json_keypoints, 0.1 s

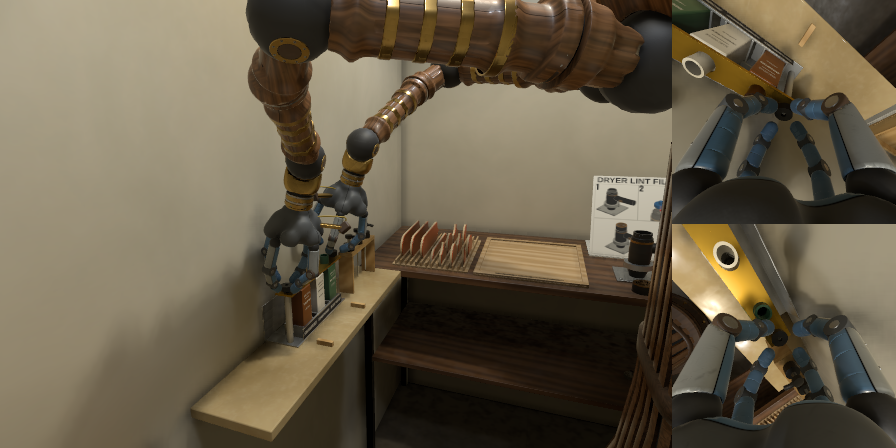R 713 -121 169, 34 0 -94, 29 -95 11, 45, tips 0 -33 179, 30 0 178, 1 32 178, -34 0 178. L 711 130 157, 24 0 -97, -95 20 -23, 34, tips 0 27 179, 26 1 179, 0 -27 179, -27 0 179. Base. Camera 201 961 552, 40 -88 -27, -91 -41 -4
{"right": {"points": [671.8, -120.6, 282.0, 703.6, -89.9, 165.8, 722.3, -152.1, 172.8], "thumb": [0.0, -32.6, 178.6], "index": [30.3, 0.1, 177.8], "middle": [0.8, 32.4, 178.3], "ring": [-33.6, -0.3, 178.1]}, "left": {"points": [682.6, 129.8, 273.6, 685.1, 135.1, 150.7, 736.6, 124.4, 163.2], "thumb": [0.0, 26.6, 178.7], "index": [26.5, 0.5, 178.6], "middle": [-0.2, -27.0, 178.6], "ring": [-27.2, 0.2, 179.3]}, "base": [0.0, 0.0, 0.000]}

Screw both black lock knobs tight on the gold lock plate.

{"right": {"points": [667.3, -121.0, 284.0, 689.2, -91.5, 163.3, 735.7, -150.7, 182.2], "thumb": [0.0, -38.7, 178.8], "index": [38.2, 0.1, 178.8], "middle": [0.0, 38.8, 178.3], "ring": [-38.6, -0.3, 178.1]}, "left": {"points": [681.8, 129.3, 273.7, 685.2, 123.9, 150.8, 736.6, 135.4, 163.7], "thumb": [0.0, 26.4, 178.5], "index": [26.3, 0.4, 178.6], "middle": [-0.1, -26.6, 178.9], "ring": [-26.9, 0.3, 178.9]}}
